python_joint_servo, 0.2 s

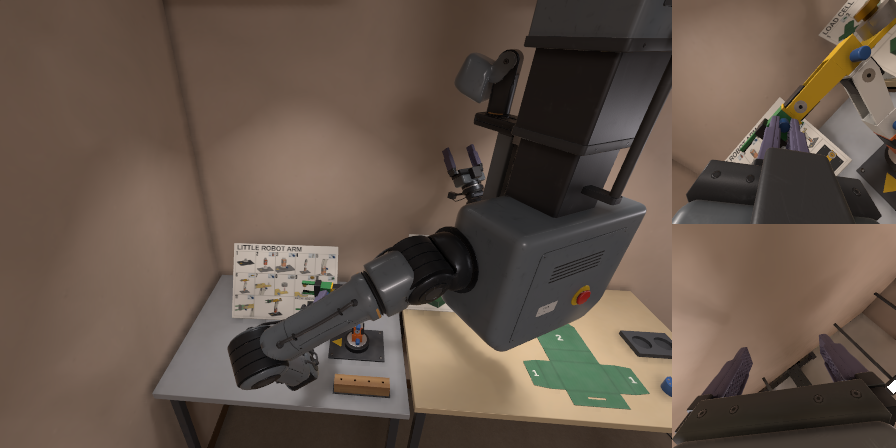R joints 0 -5 3 132 -6 5 -1, 502 -247 660, 68 0 73, 0 100 0, 94. L joints 16 68 -82 97 53 32 2, 427 281 253, 73 -67 11, -28 -44 -86, 14. Torso joints 546. Base. Camera -361 591 1017, 79 -35 -50, -40 -92 1
right.servo_j([0.005, -0.090, 0.060, 2.305, -0.103, 0.083, -0.025])
right.gripper.move(0.094)
left.servo_j([0.287, 1.191, -1.428, 1.698, 0.916, 0.555, 0.038])
left.gripper.move(0.014)
torso.move(0.546)
base.move(0.000, 0.000, 0.000)

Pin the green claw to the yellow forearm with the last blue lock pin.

left.servo_j([0.294, 1.183, -1.424, 1.696, 0.906, 0.546, 0.034])
left.gripper.move(0.000)
